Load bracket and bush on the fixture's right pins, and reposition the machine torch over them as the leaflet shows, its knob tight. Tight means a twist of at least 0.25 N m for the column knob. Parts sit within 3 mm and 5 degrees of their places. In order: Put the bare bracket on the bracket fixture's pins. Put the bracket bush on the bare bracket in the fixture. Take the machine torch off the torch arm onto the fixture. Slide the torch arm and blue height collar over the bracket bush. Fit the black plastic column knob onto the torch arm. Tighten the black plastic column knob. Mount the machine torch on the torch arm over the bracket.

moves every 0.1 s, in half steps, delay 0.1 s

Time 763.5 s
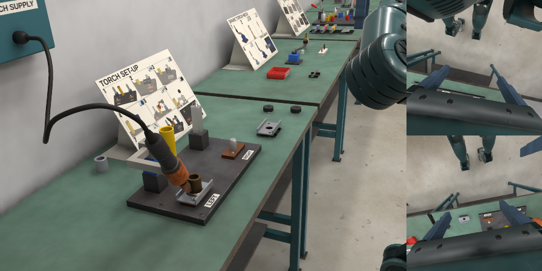C526 R590552501500600500457500410110e630531555 L590572444500600501458501409110e557546383

hold
B505500500
B517500500
B532500500
B545500500
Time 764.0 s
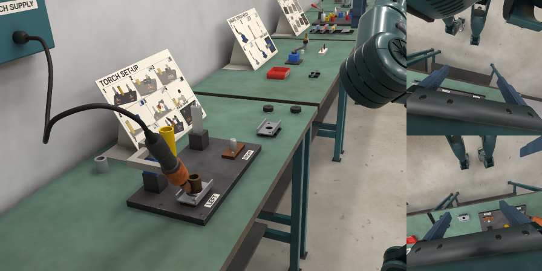C526 R587551503500600500457500410110e628531557 L586571445500600501458501409110e554546384

B553501500
B553501500
B548500500
B537500500
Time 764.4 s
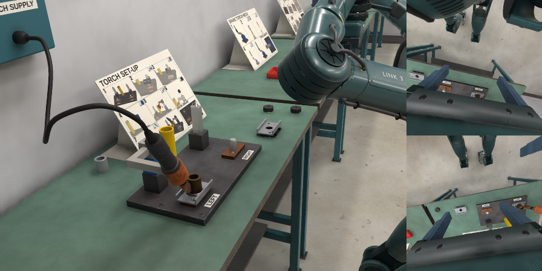C526 R563552514500600500457500410110e603531568 L562572456500600501458501409110e530546395

B522500500
hold
hold
hold
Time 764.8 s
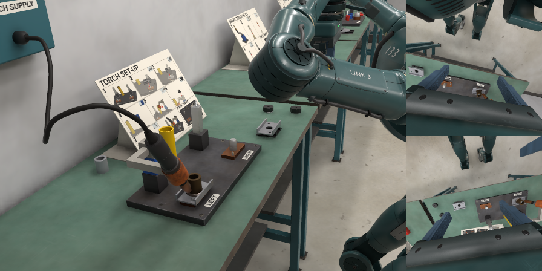C526 R558552516500600500457500410110e598531570 L558571458500600501458501409110e525546398

hold
hold
hold
hold
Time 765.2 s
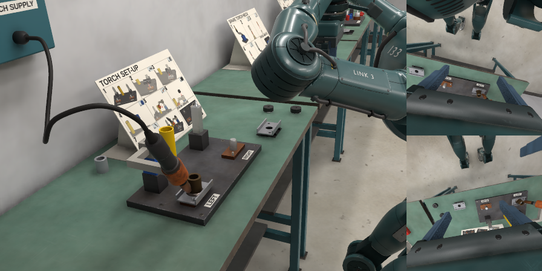C526 R559552516500600500457500410110e599531570 L558572458500600501458501409110e525546397

R500506504500504500500
R497514510500508500500e513496508
R496524518500514500500e524492515
R495532526500522500496e530492520
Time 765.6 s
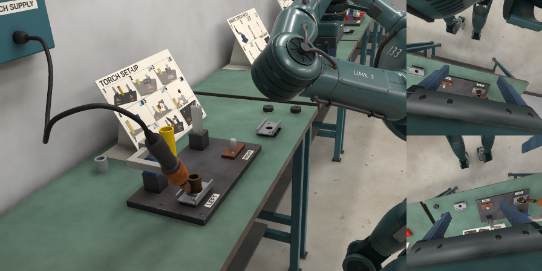C526 R558554517500600500453500412110e600531571 L558572458500600501458501409110e525546397

R490542533500528500500e536492522
R487552537500530500500e531502524
R487554537500532500500e521514525
R488552535500532500496e515520524
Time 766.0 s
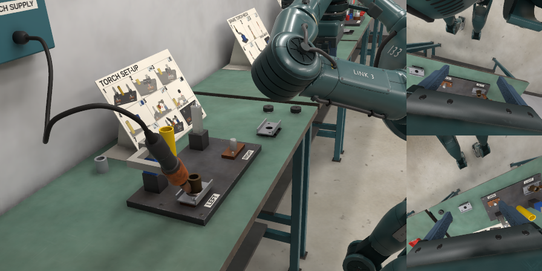C526 R556565526501600500433501426106e607531577 L558572458500600501458501409110e525546397

R488552535500532500500
R490552535500532500500
R490554535500532500500
R487554537500530500496
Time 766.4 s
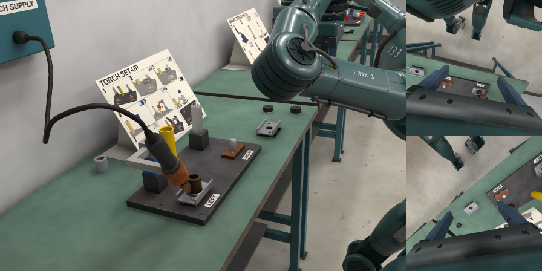C526 R554576533501600500419501442102e609535580 L558571458500600501458501409110e525546397

R489554537500530500500
R491552537500532500500
R489552537500532502500
R488552535502532502497e510516513
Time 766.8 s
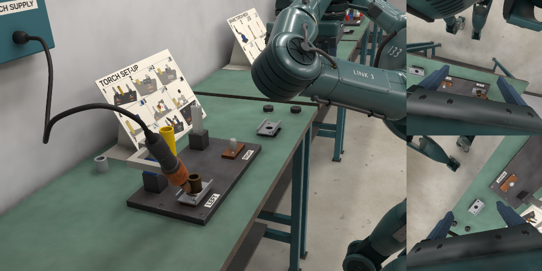C526 R551589542500600500406500466098e612542586 L558571458500600501458501409110e525546397

R490554535502532500500e509514511
R492552535500532500500
R491552537500532500500
R489550537500532500496
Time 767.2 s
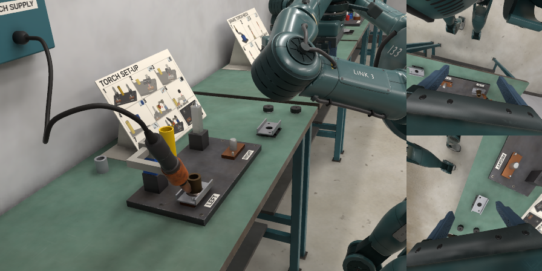C526 R549601550500600500401500490095e614547589 L558572458500600501458501409110e525546397

R487552537500532500500
R487554537500532500500
R487552537500530500500
R487552537500530500496
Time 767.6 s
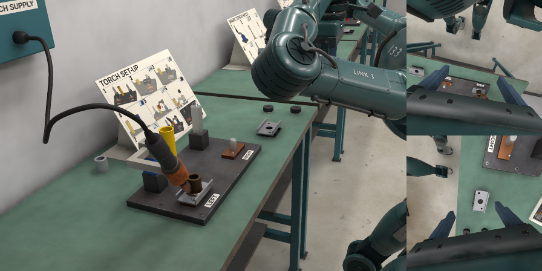C526 R547611557501600500401501511091e614551590 L558572458500600501458501409110e525546397

R487552537500532500500
R488550535500532500500e502516504
R488546531502528502500e498512502
R491538525502524502500
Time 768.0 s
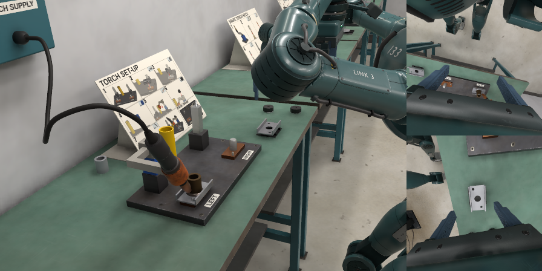C526 R544623566501600500407501537087e614556591 L558572458500600501458501409110e525546397

R494526517500516500500
R496516514500510500500
R499508506500506500500
hold
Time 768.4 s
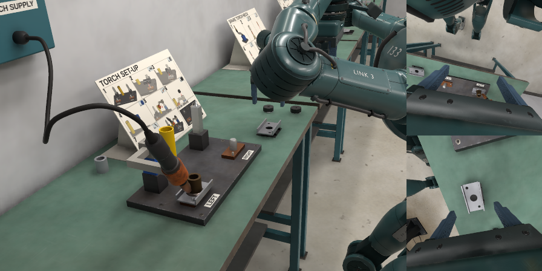C526 R544628569501600500411501545087e613558592 L558572458500600501458501409110e525546398

hold
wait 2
R500506500500500500497
R500514500500500500495
R500524500
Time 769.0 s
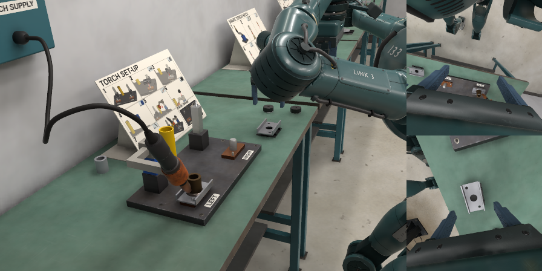C526 R544629569501600500411501546082e613559592 L558572458500600501458501409110e525546398

R500534500
R502544500
R502548500500500500496
R502550502
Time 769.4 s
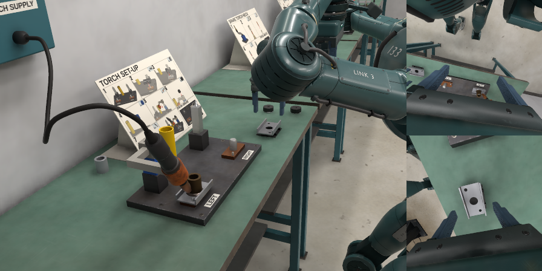C526 R544638569501600500411501545078e612562592 L558572458500600501458501409110e525546398

R502552502
R502546502
R502538502500500500497
R500528500
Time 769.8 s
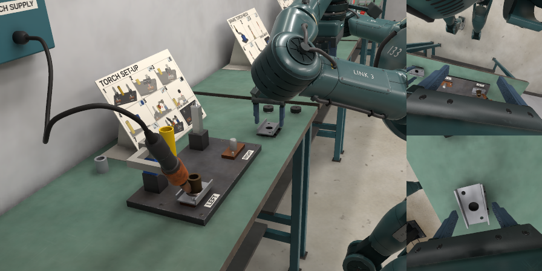C526 R544648569501600500411501546075e611567592 L558571458500600501458501409110e525546398

R500518500e494502497
R500508500
hold
hold
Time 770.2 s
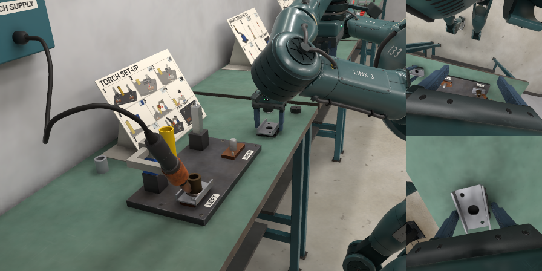C526 R544650569501600500411501545075e610567591 L558572458500600501458501409110e525546398

hold
R500498500500500500460
R500498500500500500460
R500500500500500500460
R500500500500500500460
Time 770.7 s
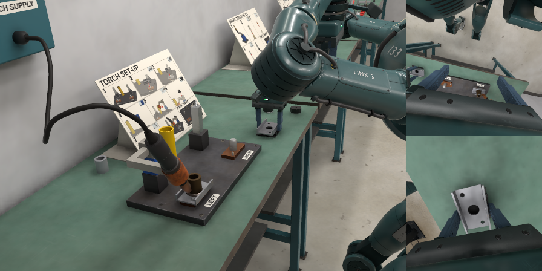C526 R544650569501600500411501545058e610567591 L558572458500600501458501409110e525546398

R500500500500500500490
R500500500500500500490
R500500500500500500490
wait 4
R500492500
R500480498
R498464496
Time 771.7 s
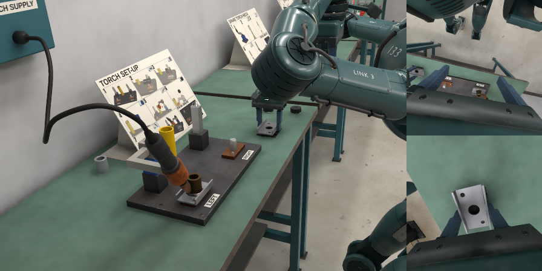C526 R544649569501600500411501545057e610567592 L558572458500600501458501409110e525546398

R495454493
R486448484
R475450473
R462460461
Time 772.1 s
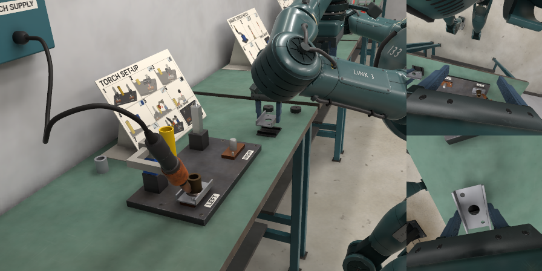C526 R543641568501600500411501546057e610564591 L558571458500600501458501409110e525546398

R455474452
R450480448
R448482447e446490461
R446482445500500502500e447490457
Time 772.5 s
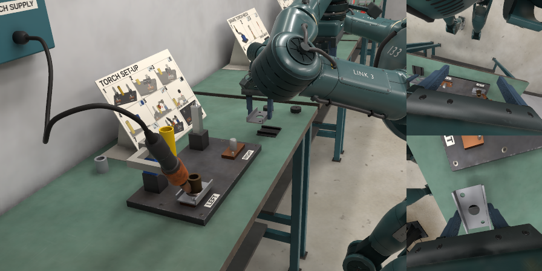C526 R532634556501600500411501545057e597561583 L558571458500600501458501409110e525546398

R448482443e449494456
R454482448e455498458
R461484457e462494461
R471490470e473496471
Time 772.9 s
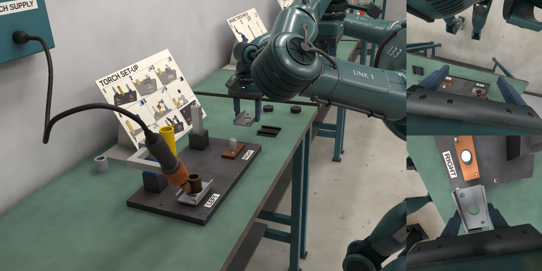C526 R522630546501600500411501546057e589560576 L558571458500600501458501409110e525546398

R482492482e484500482
R491496491
R498498496
hold
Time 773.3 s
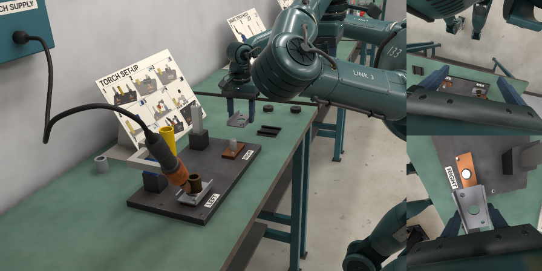C526 R518629541500600500411501546057e585560571 L558572458500600501458501409110e525546398

hold
R497498494
R492500485
R485500472
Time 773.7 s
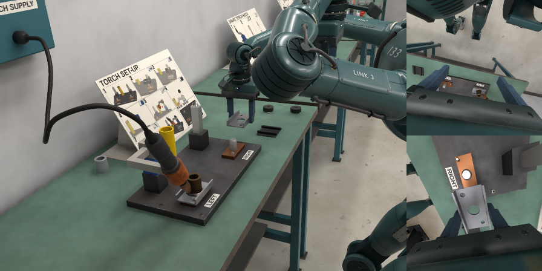C526 R518629541500600500411500546057e585560571 L558571458500600501458501409110e525546398

R481500459
R478502451
R476506451
R481512457
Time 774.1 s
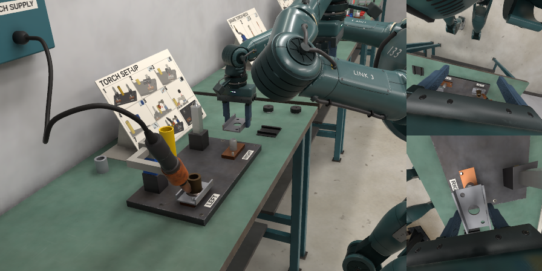C526 R514629533501600500411501546057e580561565 L558572458500600501458501409110e525546398

R488518468
R492520481
R495518491
R498514498
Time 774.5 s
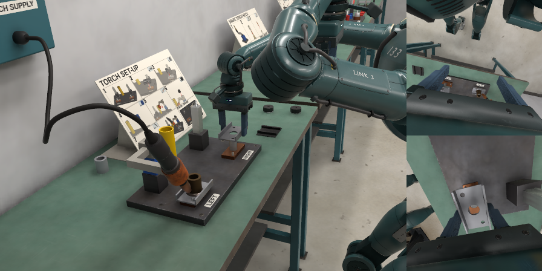C526 R510634525500600500411501546057e575564558 L558572458500600501458501409110e525546398

R500510500
R500506500
hold
hold
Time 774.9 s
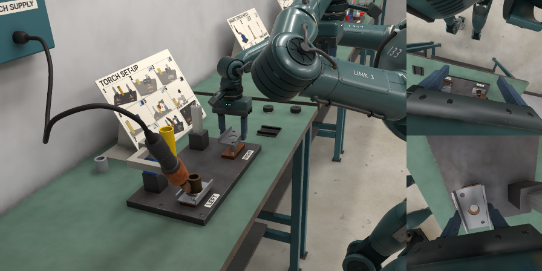C526 R510636525500600500411501546057e575565558 L558572458500600501458501409110e525546398

hold
R500500500
R500502500
R500508500
R500510500
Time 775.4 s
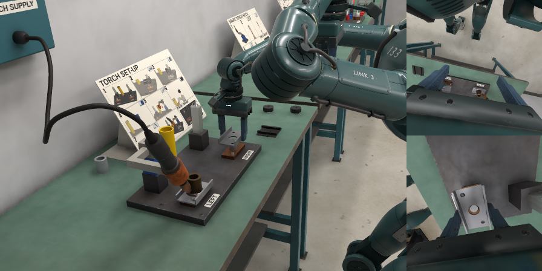C526 R510637525500600500411500546057e575565558 L558572458500600501458501409110e525546398

R500514500
R500516502
R500516502
R500516500
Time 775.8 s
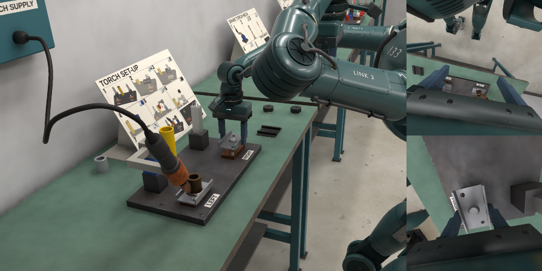C526 R510640525500600499411501545057e575567558 L558572458500600501458501409110e525546398

R500516500500500502500
R502516500
R502514500
R500512500
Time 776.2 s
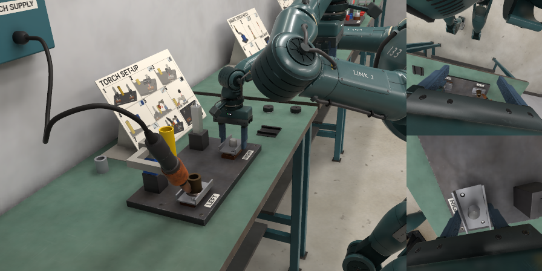C526 R510644525499600499411500545057e575569558 L558572458500600501458501409110e525546398

R500510502
hold
R502502502
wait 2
R500504502500500500518
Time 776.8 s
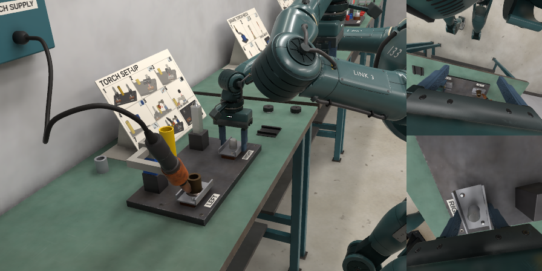C526 R510645525499600499411500545057e575570558 L558572458500600501458501409110e525546398

hold
hold
hold
hold
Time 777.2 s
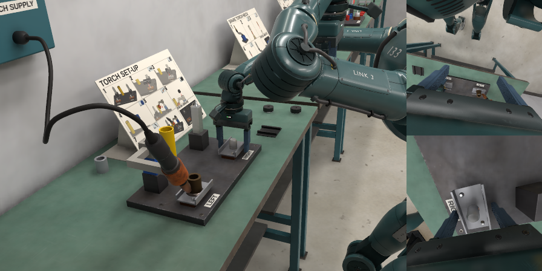C526 R510646526500600499411500545075e575570558 L558572458500600501458501409110e525546398

hold
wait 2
R502488500
R502476500
R500458502
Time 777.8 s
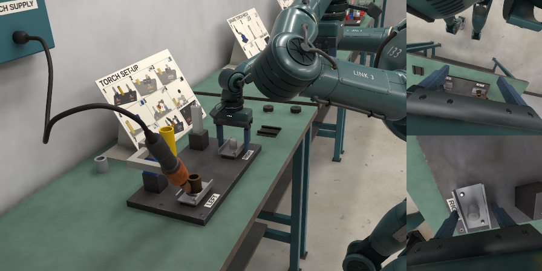C526 R510644525499600499411500545075e575570558 L558572458500600501458501409110e525546398

R502444502
R505434505500496500500
R509432509502492500500
R514446516504486500500
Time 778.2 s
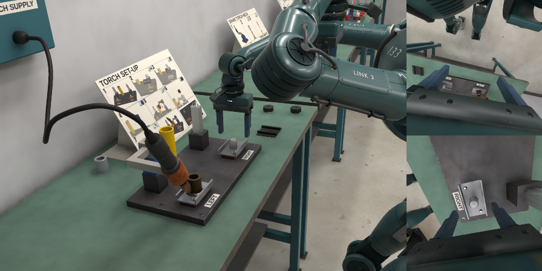C526 R511631526499600500410499544075e576564560 L558572458500600501458501409110e525546398

R518460518504480500500
R525476525506474503500e523472527
R529488528507470505500
R529490528508468503500
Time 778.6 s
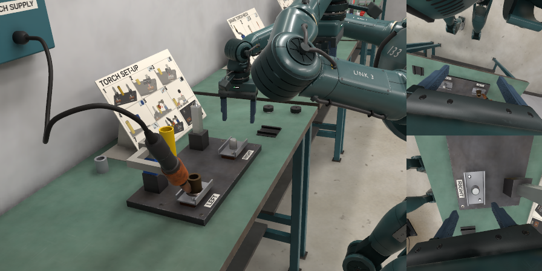C526 R515624531497600503404496528075e581557565 L558571458500600501458501409110e525546398

R529490526508468503500
R529490526510468503500
R531492526508468503500
R529492526508468503500
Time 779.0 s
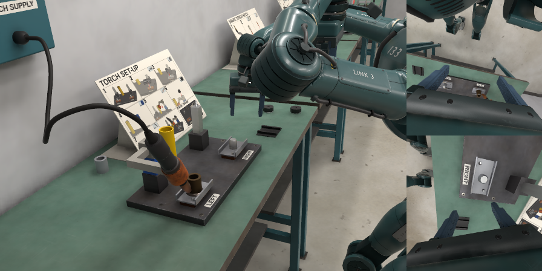C526 R522622537493599509400492503075e587554572 L558572458500600501458501409110e525546397

R529492528507470505497
R529492528507470505500
R529490528508468503500
R529490526508468503500
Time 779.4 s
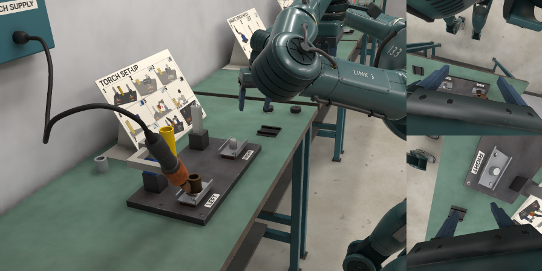C526 R528620542487598512403489479072e595552578 L558572458500600501458501409110e525546397

R529490528510468503500
R529490528510468503500
R529490528508470503500
R529492526508470503500
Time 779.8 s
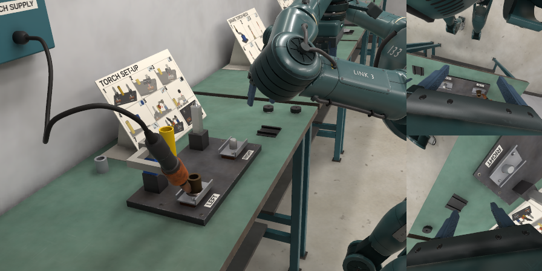C526 R535617549480597514413489453072e606551586 L558572458500600501458501409110e525546397

R529492526508468503500
R529490526507468505500
R531490526507468505500e552496520
R531490526508468503500
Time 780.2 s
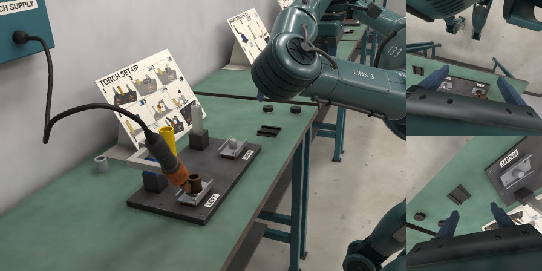C526 R541615554474595514425489435072e614551590 L558572458500600501458501409110e525546397

R531488526508468503500
R531490524508470503500
R531490524508470503500
R529490524508470503500
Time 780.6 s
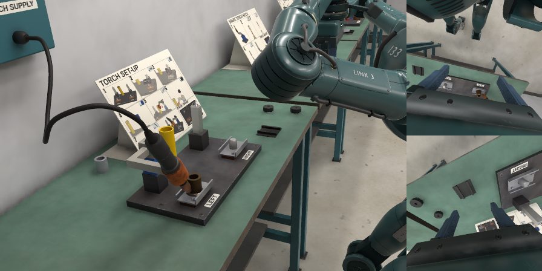C526 R549613560467594513446492416072e629553595 L558571458500600501458501409110e525546397

R527490525509468505497
R527490525509468505500
R527490523508470503500
R526492521506472503500
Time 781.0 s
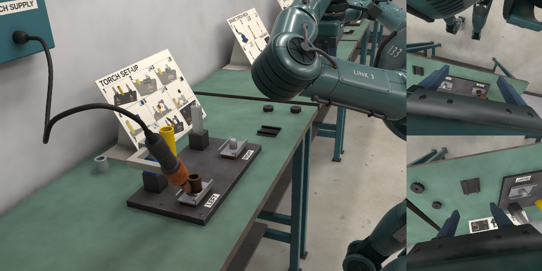C526 R555610565461592510468497405069e642557597 L558571458500600501458501409110e525546397

R522494519506476503500
R514496514506484503500
R509498507504490500500
R504498502
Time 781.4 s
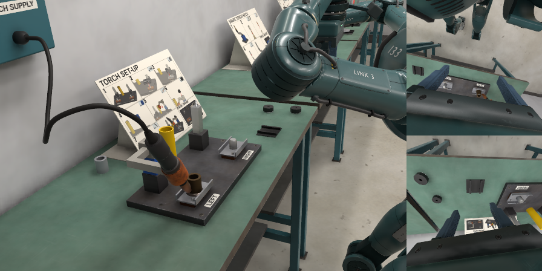C526 R558609568459591508480500402069e648559598 L558571458500600501458501409110e525546397

R502500502500498500500
hold
hold
L488502503502502502500
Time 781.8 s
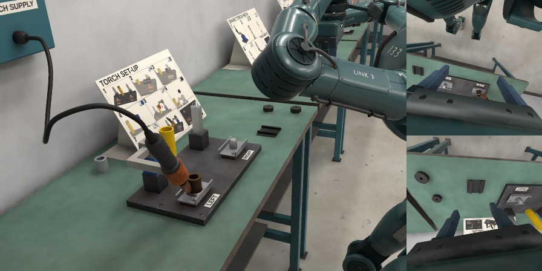C526 R559609568458591508482500402069e650560598 L558571458500600501458501409110e525546397

L473506505502504502495e504502484
L453510508503506504500e510498471
L434512512507510507491e513498463
L418516514509514509500e512502465
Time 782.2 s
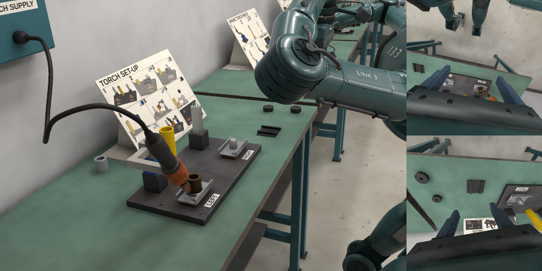C526 R559609568459591508482500402069e649560598 L550573460498600503454502411101e526546394

R500500500 L403518518509514511495e505512472
L397518522509516511500e498522486
L399516522509516511496
L401518522511516511500
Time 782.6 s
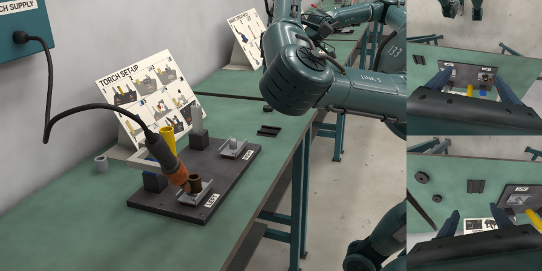C526 R559609568459591508482500402069e649560598 L527577465491599511443504418092e526550389

L401518522511516511495
L399518522511514511500
L399516520510514513496
L401518520510516513500e493518507
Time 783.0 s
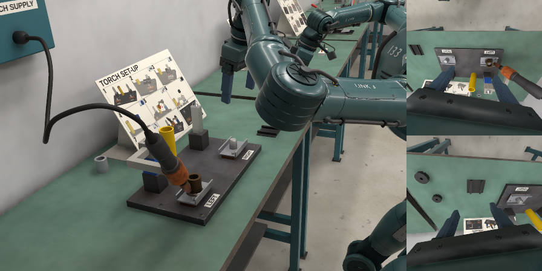C526 R559609568459591508482500402069e650560598 L505581469485597520433505426083e524556389

L403518520509516511496e493514511
L403520520509516511500e490516519
L401520522511516511495e490518519
L399520522511516511500e489518525
